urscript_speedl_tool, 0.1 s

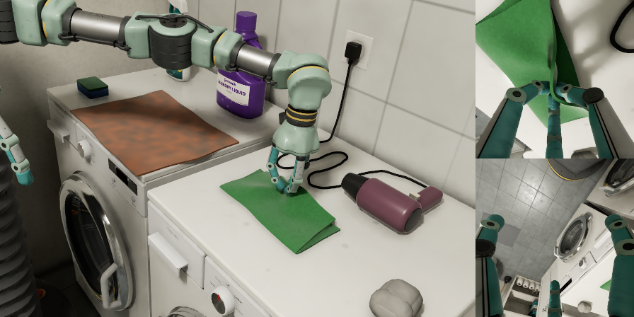R -339 357 545, 0 100 0, 77 0 64, 142, tips 0 -82 147, 71 41 147, -71 41 147. L 145 536 801, -4 100 -4, 75 5 66, 4, tips 0 8 146, 9 -6 147, -9 -6 146. Camera 1437, 4 51 86, 100 -7 0

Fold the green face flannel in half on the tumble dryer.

speedl(in_tool([0.000, 0.000, 0.000, 0.00, 0.00, 0.00]), a=5) # right
rq_move(0) # right
set_thumb([0.000, 0.000, 0.000]) # right
set_index([0.000, 0.000, 0.000]) # right
set_middle([0.000, 0.000, 0.000]) # right
speedl(in_tool([0.000, 0.061, 0.052, -0.28, -0.02, -0.01]), a=5) # left
rq_move(255) # left
set_thumb([0.000, 0.000, 0.000]) # left
set_index([0.000, 0.000, 0.000]) # left
set_middle([0.000, 0.000, 0.000]) # left
